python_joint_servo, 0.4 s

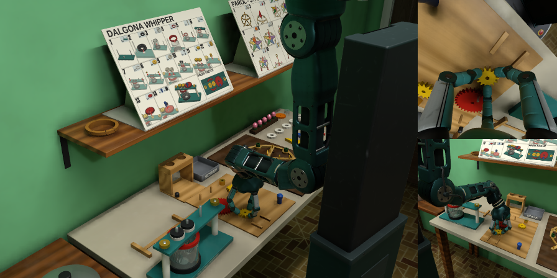R joints -1 -13 95 -40 -73 -98, 310 -64 825, 0 0 -100, -31 95 0, 32, tips 0 -20 150, 21 12 151, -25 14 152. Torso joints 832. Base. Camera -525 797 1698, 68 -57 -45, -64 -77 0
arm.servo_j([-0.014, -0.234, 1.664, -0.698, -1.274, -1.712])
arm.gripper.move(0.032)
arm.move_thumb(0.000, -0.020, 0.150)
arm.move_index(0.021, 0.012, 0.151)
arm.move_middle(-0.025, 0.014, 0.152)
torso.move(0.832)
base.move(0.000, 0.000, 0.000)

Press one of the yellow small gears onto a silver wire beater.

arm.servo_j([-0.015, -0.242, 1.707, -0.690, -1.303, -1.735])
arm.gripper.move(0.016)
arm.move_thumb(0.000, -0.011, 0.146)
arm.move_index(0.005, 0.003, 0.143)
arm.move_middle(-0.005, 0.003, 0.143)
